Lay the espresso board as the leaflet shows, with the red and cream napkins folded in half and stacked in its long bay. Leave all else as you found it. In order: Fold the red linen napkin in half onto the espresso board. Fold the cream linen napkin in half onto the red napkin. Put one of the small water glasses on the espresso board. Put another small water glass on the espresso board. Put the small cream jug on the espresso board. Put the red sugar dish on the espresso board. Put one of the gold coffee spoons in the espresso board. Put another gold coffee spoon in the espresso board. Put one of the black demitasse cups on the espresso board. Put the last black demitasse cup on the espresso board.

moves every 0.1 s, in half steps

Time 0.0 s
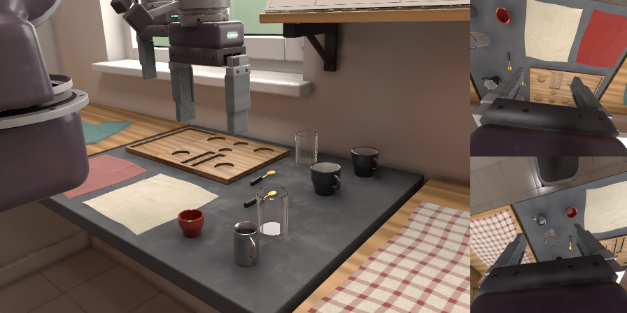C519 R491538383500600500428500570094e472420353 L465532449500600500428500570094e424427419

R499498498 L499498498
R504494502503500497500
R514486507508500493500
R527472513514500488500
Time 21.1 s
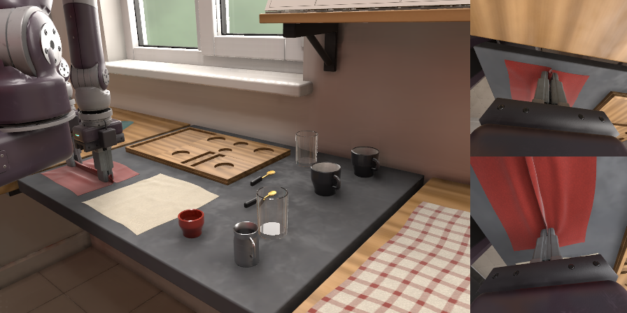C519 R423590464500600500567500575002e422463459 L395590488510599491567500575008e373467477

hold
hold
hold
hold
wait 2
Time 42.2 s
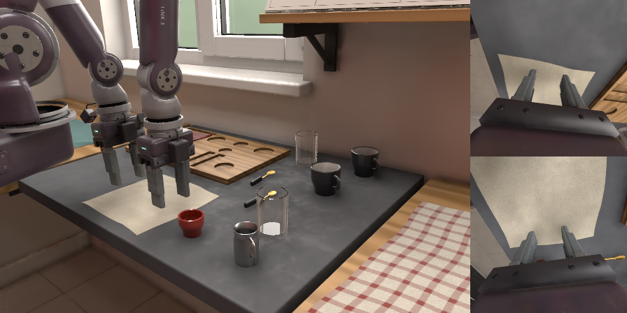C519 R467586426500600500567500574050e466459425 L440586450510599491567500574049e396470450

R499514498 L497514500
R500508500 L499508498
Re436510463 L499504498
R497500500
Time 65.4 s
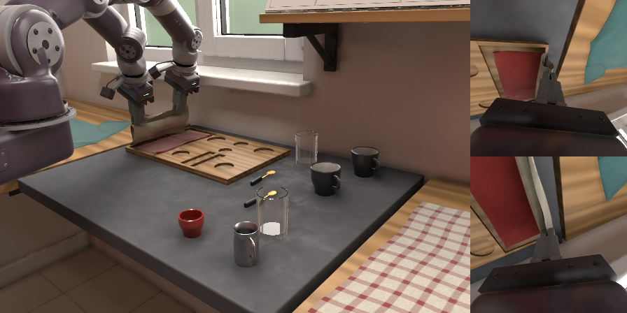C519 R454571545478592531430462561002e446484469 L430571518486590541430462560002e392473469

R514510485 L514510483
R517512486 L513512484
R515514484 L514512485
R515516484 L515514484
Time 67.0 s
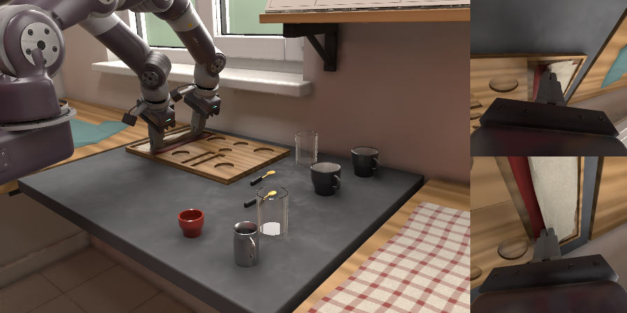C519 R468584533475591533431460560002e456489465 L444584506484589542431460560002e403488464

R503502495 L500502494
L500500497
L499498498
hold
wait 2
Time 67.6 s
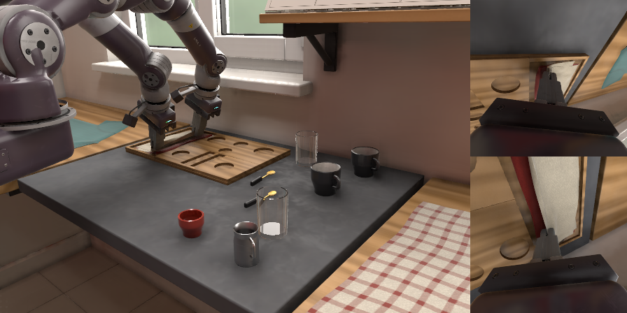C519 R468585533475591532431460560002e457489465 L444584506485589542431460560002e403488463

R497496500503500500508 L499496498500500500515
R497496500503500500515
R497496500500500500500 L497494500
R496496498
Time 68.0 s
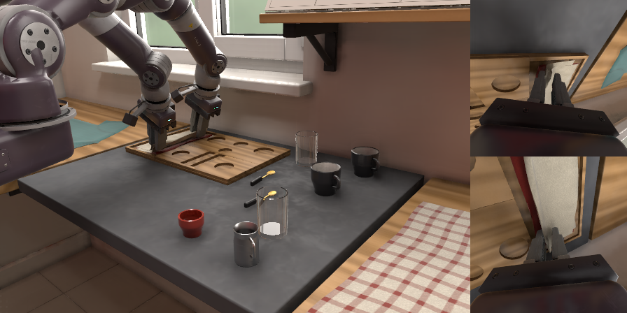C519 R468584533475591533431459560017e457489465 L445583506485589542431460560017e403488463

R497494500
R499494498 L497496500
R500496497 L500494497
R503494495 L503494495
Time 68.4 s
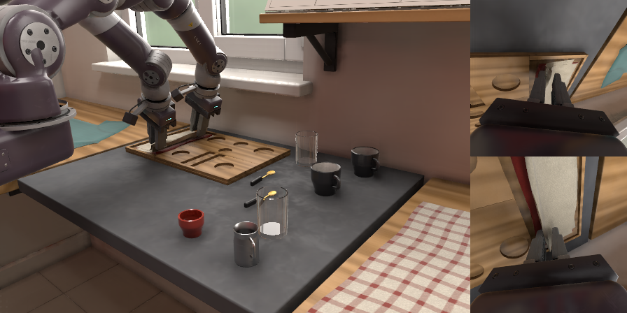C519 R468584533475591533431459560017e457488465 L445583506485589542431460560017e403487463

R506492492 L508492491
R509490489 L509490489
R511486488 L509488489
R511484488 L511484488
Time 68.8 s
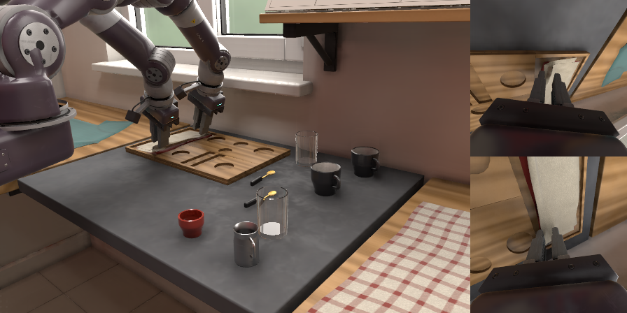C519 R471581531475591533431459560017e458487464 L447581503485589542431460560017e404487462

R511480488499500498500 L511480485
R511474485497500497506 L511476482497500497505
R508468482495500494500 L507470481495500494500
R504462480493500492509 L504464480495500494510
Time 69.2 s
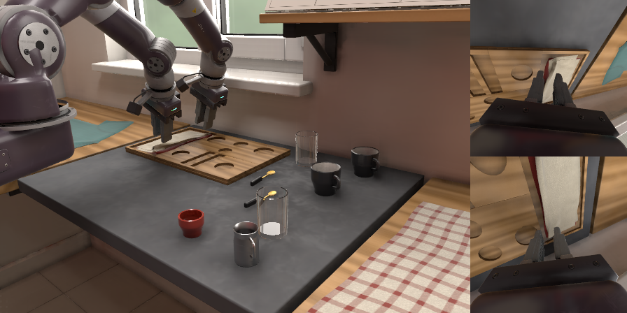C519 R474577528477592532430462561023e458482461 L450577500486590541430462561022e403484460

R503460482492500491500 L501460483493500492500
R500460484491500489505 L500460487492500491505
R498466489492500491500 L498466491492500491500
R496474493493500492500 L498474494493500492500
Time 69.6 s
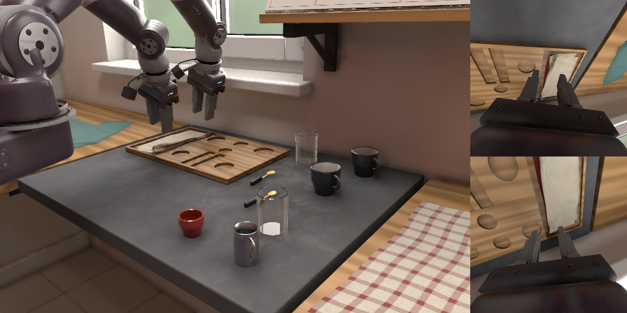C519 R474569524484595526428471563037e456475460 L450568497493593536428471563038e400476459

R497484497 L499486496496500495500
R499492498 L497494497
hold
hold
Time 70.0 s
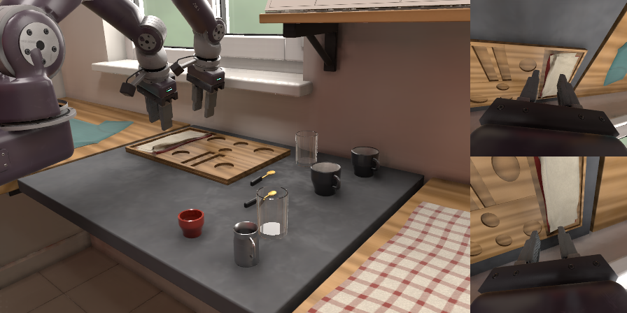C519 R474567524485596525427472563037e455473459 L450567497494594535428472563038e399474459

R501496492499498498505 L494502502500498500491
R507490483499498496507 L489508509500498500477
R515484474498498494500 L482516516498500501500
R518480466496498493511 L474522519497500503486
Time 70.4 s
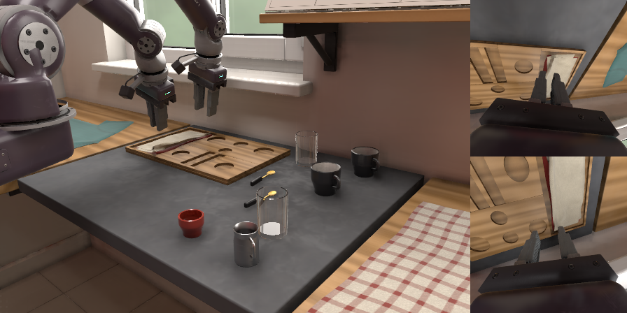C519 R477565520488596524426475562040e455471458 L448570499493594534427472563000e398475461

R520478462496496490500 L470528523495498504500
R520478459496496490503 L468530525493498504500
R519482457496498493500 L470532526493498504500
R520482459496498493504 L473532526494498505500
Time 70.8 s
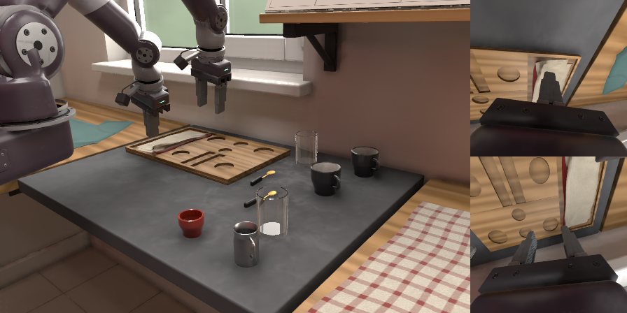C519 R481561512493597521423481561056e455465452 L442577505489595529427473563000e398478466

R517480459496496493500 L477530522494498505500
R516480457496496493500 L482528516494498505500
R516482457496498493500 L490522506495498504500
R516484457498498494504 L497516503497498503500
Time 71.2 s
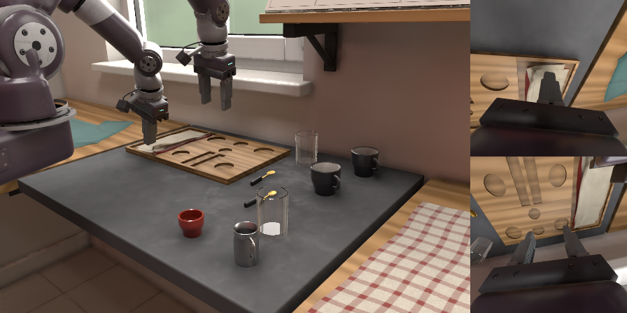C519 R486558503498598520421486560060e455459447 L439583508485596525427473563000e399483470

R513484457499498496500 L503510497
R510484457499498496500 L505506493
R509486455496498495500 L508504491
R506486455496500495504 L509500489
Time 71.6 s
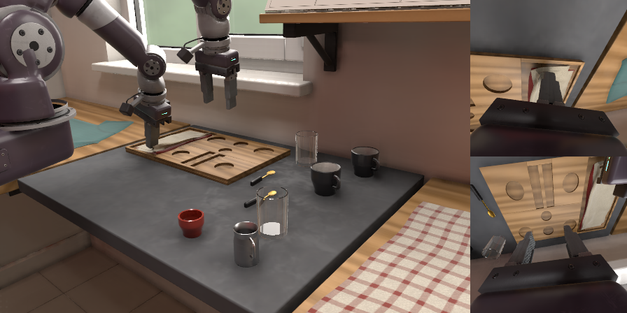C519 R488555494500598519420489559060e454454441 L441584507485596524427472563000e400486470

R506486455497500497500 L511498488
R505486454497498497500 L511498488
R505486454 L509500489499500498500
R505486454497498497500 L509500489497500497500
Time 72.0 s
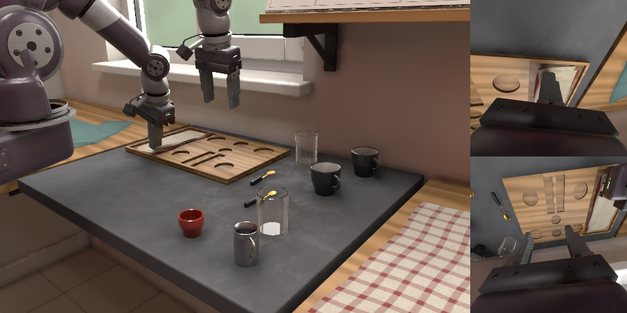C519 R490552483502598518419492558064e453450435 L444585504485596524427473563000e402487469

R503488452 L509500489496500495500
R501490452497500497504 L508500491
R501490452 L508500491499500496500
R501490452499498498500 L506500492498500494500
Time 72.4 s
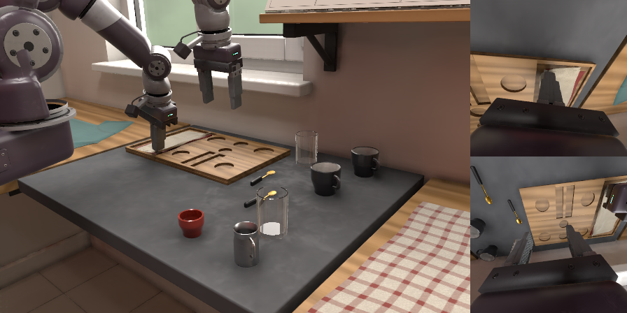C519 R491550473504598517419494558068e452446429 L446585502488597522426476563000e402487468

R503490452500498497500 L505500493496500495500
R503490455499498496500 L502500496497500497500
R503490452
R502490451497498497504 L499496498499500498500
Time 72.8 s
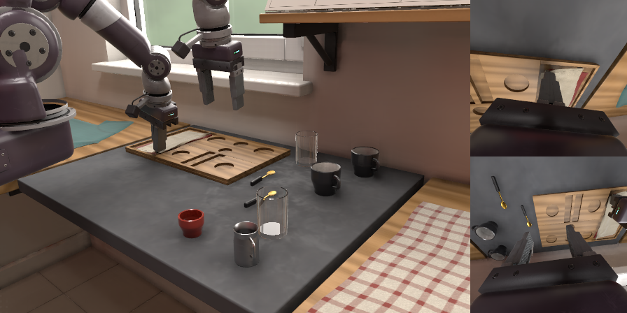C519 R492549463506598517418495556068e450443423 L447585502489597520426479564000e402487468

R502490451 L499492496
R505490454499498496505 L499486496
R506492452 L502474493500500497500
R505492451500498497506 L505462490500500494514
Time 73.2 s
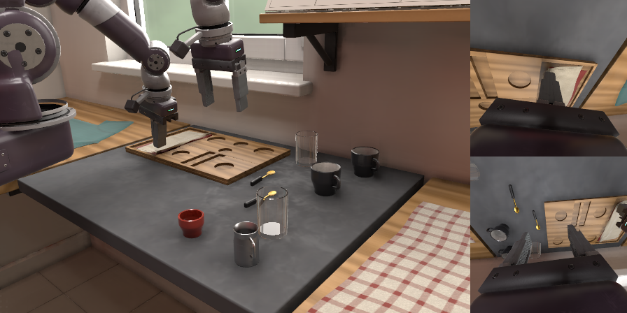C519 R493547453508598517417497555074e448441417 L447581501491598520426480564000e401485468

R503492452499496496500 L508452488499500493507
R502494453499496496500 L509448487498502491497
R503496461500498497500 L509450489496502490500
R504496468500498497500 L508454491496500490506
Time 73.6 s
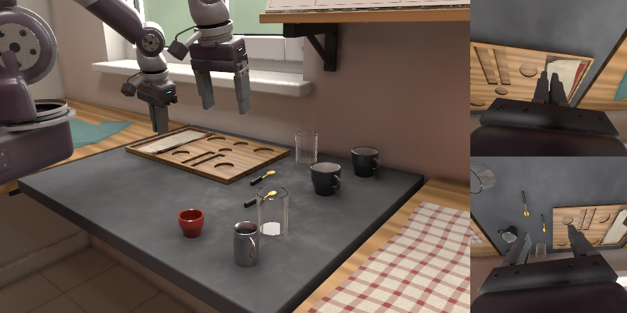C519 R494546443510598518415499553074e446440412 L450571498498598519425486565014e398477466

R502496475500498497504 L506464492498500491500
R501496483 L503476495
R498498491499500498497 L500488497499500498500
hold
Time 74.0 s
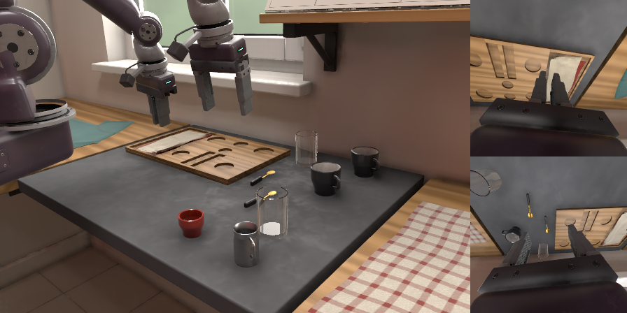C519 R495546440511598518415500552075e445439410 L451567497501598518425489565014e396473465

hold
hold
R499498498
hold
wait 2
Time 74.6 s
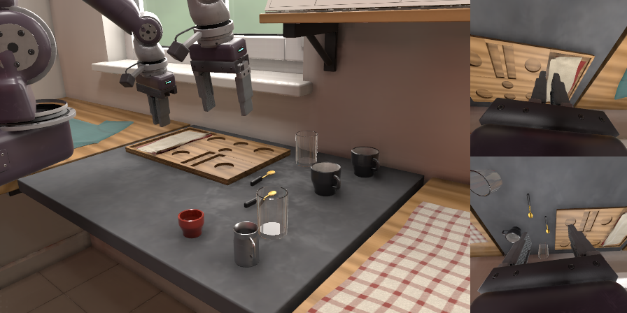C519 R495546440511598518415500552075e445439410 L451567497501598517425489565014e396473465

B500497497
B498488490
B496475479
B494462469
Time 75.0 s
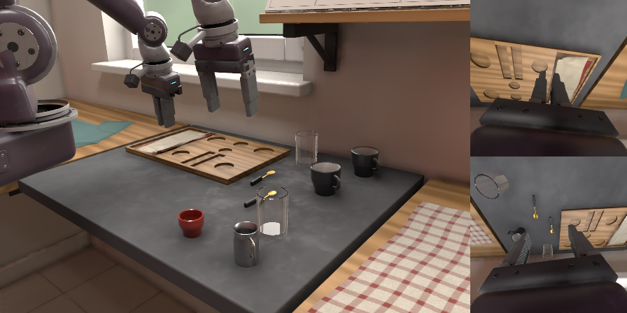C519 R499546435512598517417501555075e450439405 L457567493502599517427490567014e402473461

B492451461
B491444455
B490441451
B489441450
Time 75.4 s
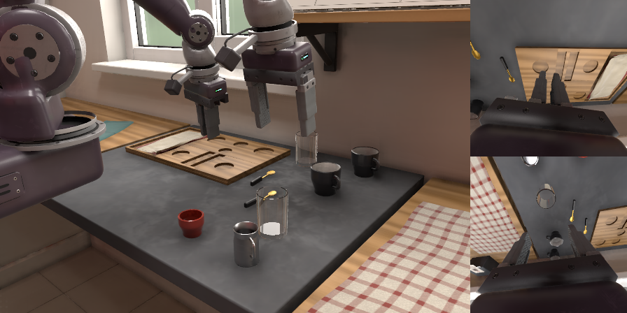C519 R519546407513598516423500564075e467439381 L483567470503598517435489575014e428473443

B490444453
B491450458
B493459466
B495471476
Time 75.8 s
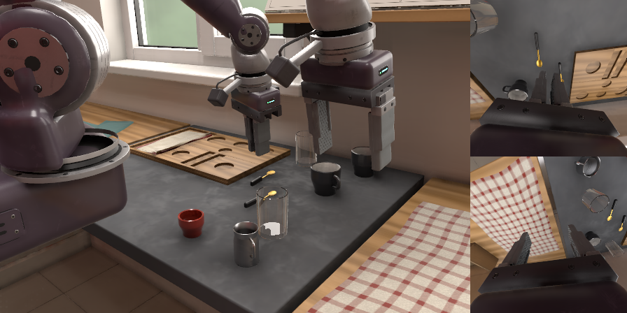C519 R538547370515598514433500574075e481439355 L511567437506598517446489584014e449472422

B498484487
hold
hold
hold
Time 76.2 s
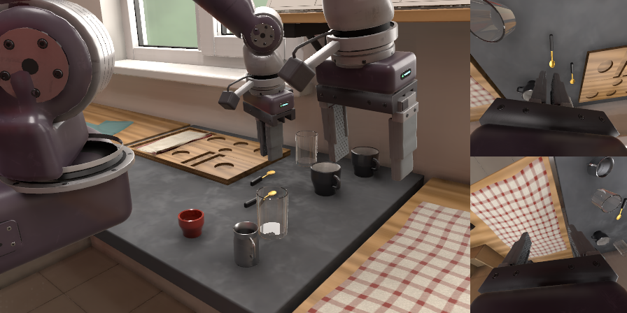C519 R539546365516598513435500576075e483439351 L515567433506598516448489585014e453472418

hold
L502498493500500500500
hold
hold
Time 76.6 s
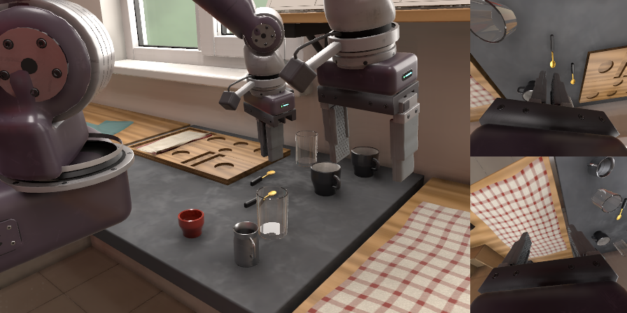C519 R540546364516598513435500576075e483439351 L515567432506598516448489585014e453473418

hold
R497502500 L497502500
R499516498e503518500 L499516498e502520499
R499532498e500536500 L499534498e502536499
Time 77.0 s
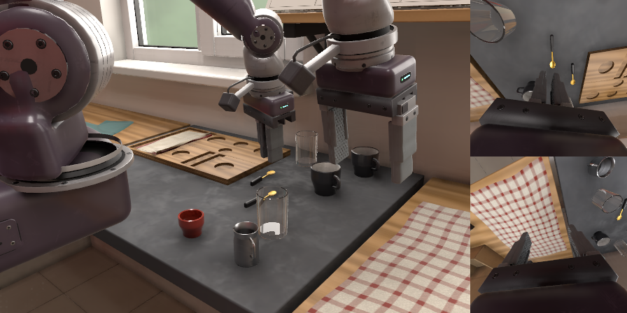C519 R540548365516598513435500576075e484441351 L515569432506598516448490585014e454474418

R497544500e500546500 L497544500e500546500
R496546501e503546500 L497546500e500546500
R496542501e503544500 L497542500e500544500
R497530500e496538498 L497530500e499536498
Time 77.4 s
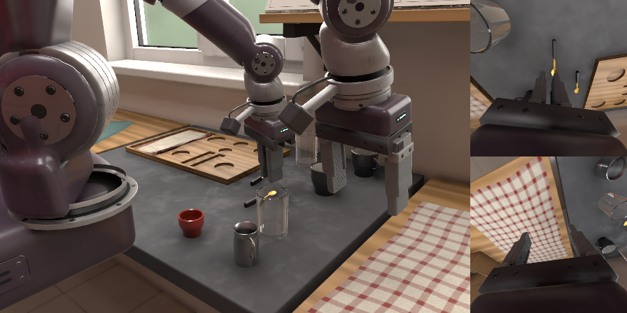C519 R540558365516598513435500576075e484450351 L515579432506599516448489585014e454484418

Re496522498 L497512500
R497500500
hold
hold
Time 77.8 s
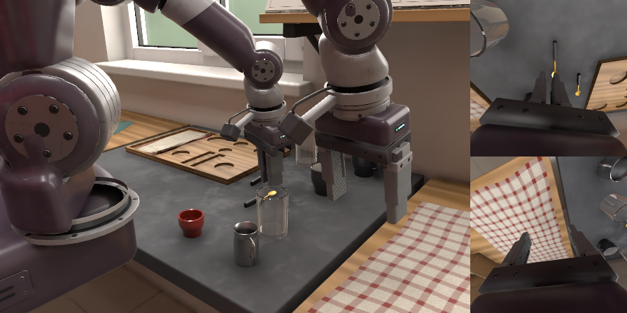C519 R540560365516598513435500576075e483453351 L515581432506598516448490585014e453486418

L498500501
L498498501500500500507
L499488498500502497500
L499476493499504496518
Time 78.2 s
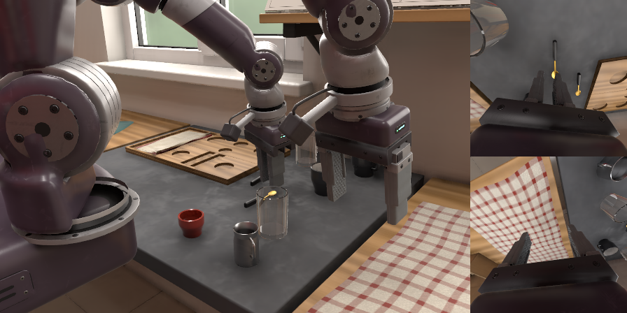C519 R540560365516598513435500576075e483453351 L515580432507598516449490585021e453486418

L497464484500506494500
L498456476501510492516
L497456463498512489500
L498464452498514489512
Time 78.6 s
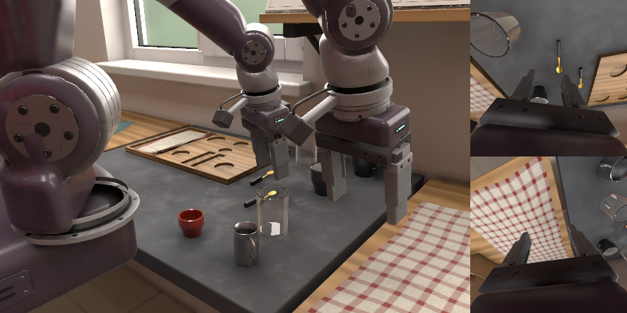C519 R540560365516598513435500576075e483453351 L515573428513598515453492588053e448479415

L498472446499516490500
L498478443498516491509
L500484442498516491500
L499490440498514491504
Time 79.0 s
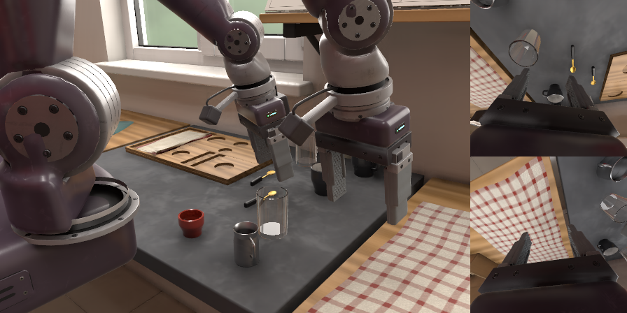C519 R540560365516598513435500576075e483453351 L515567414523597512464497593074e443474410

L496502440498512491500
L495514446498512491500
L497532463
L497546481499504498500
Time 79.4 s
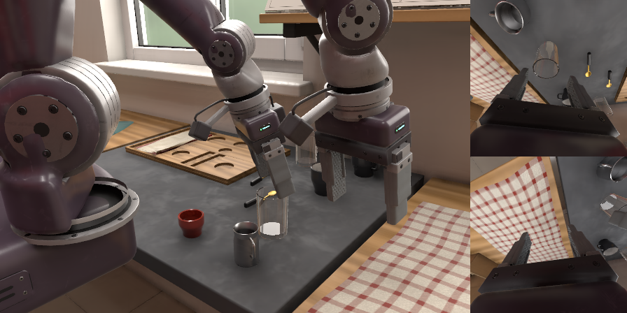C519 R540560364516598513435500576075e483453351 L515570404529595509472499596078e442475406

L498548491499502498500
L497542497499500498496
L497532500
L497520500
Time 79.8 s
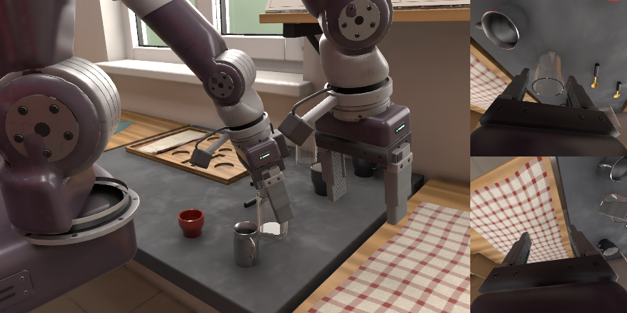C519 R540560365516598513435500576075e483453351 L515580402529595508472500596074e446480405

L497510500
hold
hold
hold
L497498500500500500496
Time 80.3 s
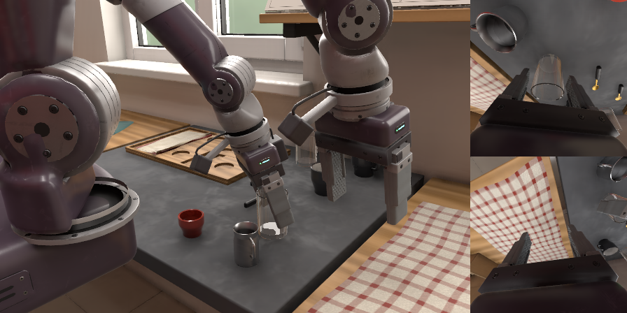C519 R540560365516598513435500576075e483453351 L515581402529595508472500596074e446481405

hold
hold
L498498501500500500496
hold
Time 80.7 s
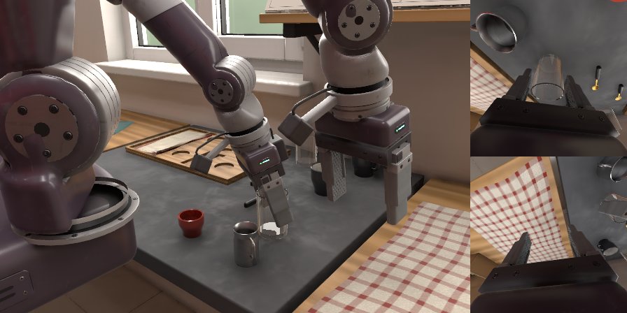C519 R540560365516598513435500576075e483453351 L515581402529595508472500596066e446481405

L497498500502500499496
hold
L497498500500500500496
hold
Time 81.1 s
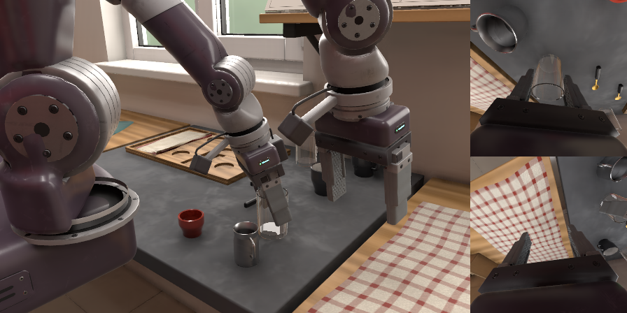C519 R540560365516598513435500576075e483453351 L515581402530595509472500596058e446481405

L498498501500500500496
hold
L497498500500502500496
hold
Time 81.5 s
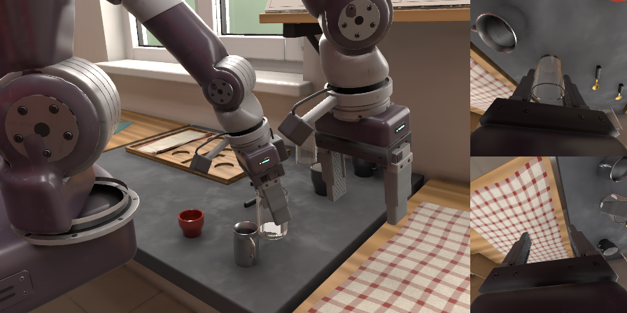C519 R540560365516598513435500576075e483453351 L515581402529595509473500596053e446481405

L497498500499500498496
hold
hold
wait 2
L498482501
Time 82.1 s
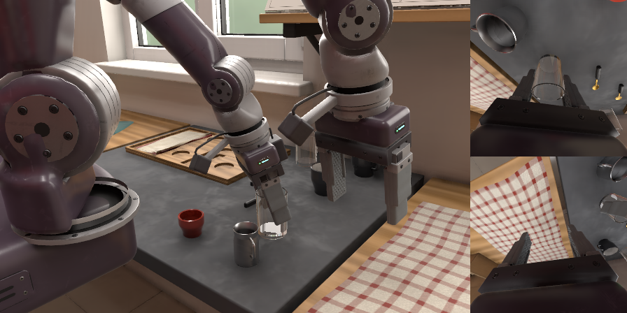C519 R540560365516598513435500576075e483453351 L515581402530595508473500596053e446481405

L498464507
L494450529500498500500
L486448554501496502500
L482458574501492502500
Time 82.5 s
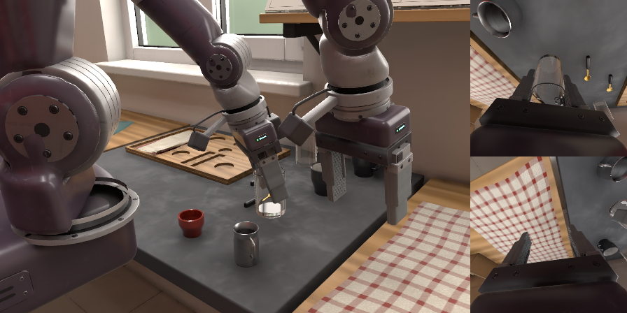C519 R540560364516598513435500576075e483453351 L514572408530595509471500596053e442475408

L478476585501492502500
L478486591502492499500
L479492592502490499500
L476496592501490502500
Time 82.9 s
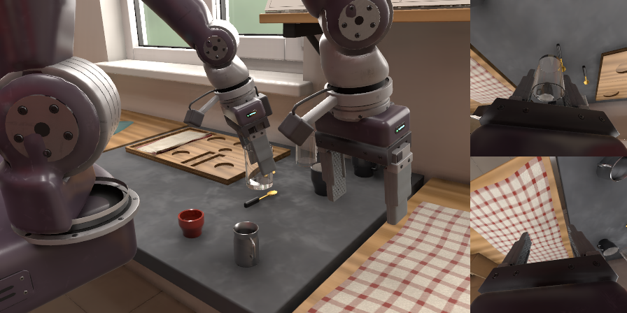C519 R540560365516598513435500576075e483453351 L510569425529595510466500594053e439471417

L475498593501490502500
L475498590502490499500
L477500589502490499500
L474500589501490502500
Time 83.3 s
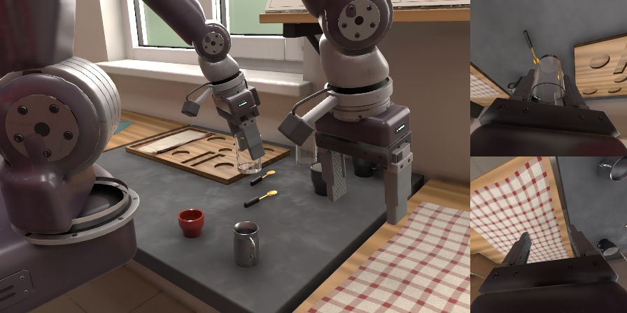C519 R540560365516598513435500576075e483453351 L506569444529595512460500592053e437471426

L474500592501490502500
L474498592502490499500
L475496593502490499500
L475496593502490499500
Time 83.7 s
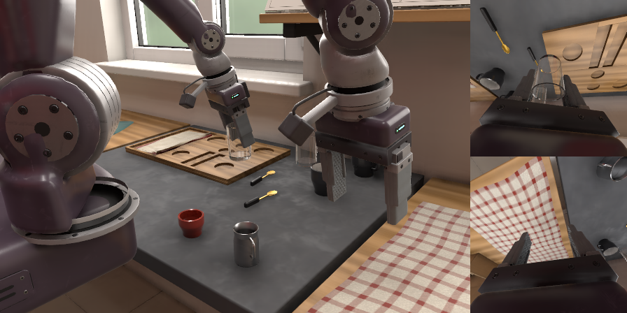C519 R540560365516598513435500576075e483453351 L501569466527595514453500588053e435472435

L474500592501490502500
L471500591501490502500
L472498593502490499500
L471498591502490499500
